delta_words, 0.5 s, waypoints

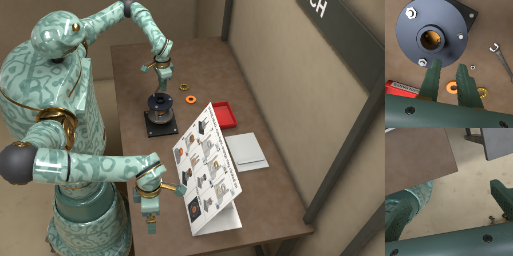R -74 971 544, 1 100 0, 11 0 -99, 110. L -80 1092 1226, 0 100 0, -40 0 92, 22. Base. Camera 1290, 3 74 67, 100 -5 0

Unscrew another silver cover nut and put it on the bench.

R right 0 L left 18 down 3 near 68 cw 61 B500500500
